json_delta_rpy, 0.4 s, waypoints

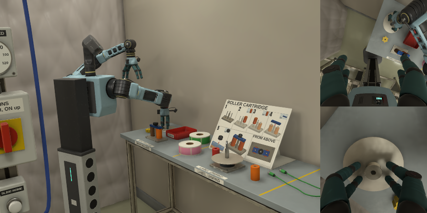R 563 -165 22, 0 0 -100, -87 -50 0, 54, tips 19 -35 131, 19 35 131, -19 35 131, -19 -35 131. L 412 -16 391, 0 0 -100, 0 -100 0, 112, tips 19 66 131, 19 -66 131, -19 -66 131, -19 66 131. Base. Camera -1236 -1461 583, 79 59 -18, 59 -81 -5

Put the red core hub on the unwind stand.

{"right": {"position": {"x": -1.4, "y": 0.1, "z": -0.9}, "rotation": {"roll": 0.0, "pitch": 0.6, "yaw": -0.2}, "grip": 0.39, "thumb": {"thumb_x": 0.0, "thumb_y": 8.0, "thumb_z": 0.0}, "index": {"index_x": 0.0, "index_y": -8.0, "index_z": 0.0}, "middle": {"middle_x": 0.0, "middle_y": -8.0, "middle_z": 0.0}, "ring": {"ring_x": 0.0, "ring_y": 8.0, "ring_z": 0.0}}, "left": {"position": {"x": 4.0, "y": 2.4, "z": -12.4}, "rotation": {"roll": 0.0, "pitch": 0.1, "yaw": 4.0}, "grip": 0.95, "thumb": {"thumb_x": 0.0, "thumb_y": -8.0, "thumb_z": 0.0}, "index": {"index_x": 0.0, "index_y": 8.0, "index_z": 0.0}, "middle": {"middle_x": 0.0, "middle_y": 8.0, "middle_z": 0.0}, "ring": {"ring_x": 0.0, "ring_y": -8.0, "ring_z": 0.0}}}
